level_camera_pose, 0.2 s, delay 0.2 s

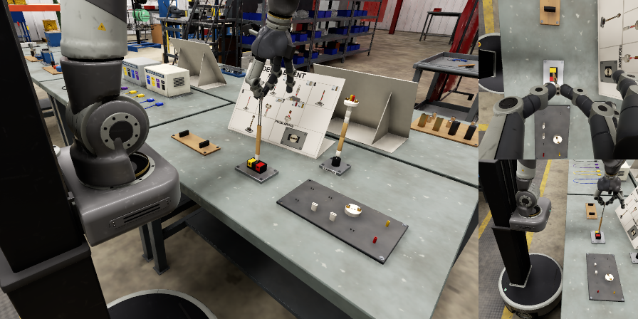R 71 226 798, -13 96 23, 71 -7 70, 4, tips 0 -15 175, 30 94 176, 0 12 178, -30 95 176. Camera 504, 1 50 87, 100 -2 0
R518556449487596523571493570004t500500500i500500500m500500500r500500500

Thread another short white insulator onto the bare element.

R518559449487596523571493570000t500505498m500492496
